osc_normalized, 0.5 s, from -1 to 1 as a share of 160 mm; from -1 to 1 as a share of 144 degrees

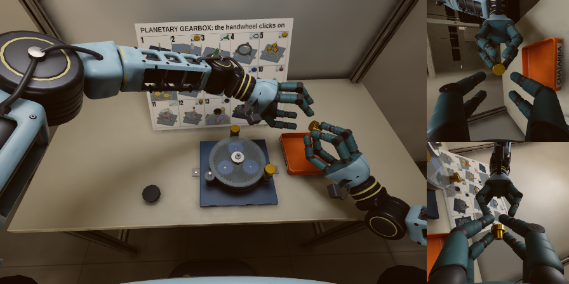R 408 -250 147, 80 54 25, -8 -32 94, 6, tips 19 -13 130, 19 9 129, -19 15 131, -19 -14 131. L 456 -216 165, -24 -91 -34, 9 33 -94, 39, tips 19 28 131, 19 -27 131, -19 -28 131, -19 27 131. Base. Head -1 56. Camera 125 -4 537, 56 -1 -83, -2 -100 0

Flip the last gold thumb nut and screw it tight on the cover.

[0.000, 0.000, 0.000, 0.000, 0.000, 0.000, 1.00, 0.000, -0.017, 0.001, 0.000, 0.024, 0.005, 0.000, 0.031, 0.005, 0.000, -0.024, 0.008, -0.033, -0.153, -0.064, 0.000, 0.000, 0.000, 0.31, 0.000, 0.000, 0.000, 0.000, 0.000, 0.000, 0.000, 0.000, 0.000, 0.000, 0.000, 0.000, 0.000, 0.000, 0.000, 0.000, 0.000]
